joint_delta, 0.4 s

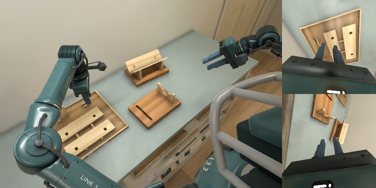R joints 116 66 -91 112 -65 60 -97, 471 -178 190, 43 61 -67, 39 55 74, 26. L joints 125 41 -121 71 -64 93 -75, 536 313 121, 0 0 -100, -99 17 0, 27. Torso joints 255. Base. Camera 20 260 672, 63 -20 -75, -35 -94 -3

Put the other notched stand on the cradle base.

L482533482379474526520500 B500500500
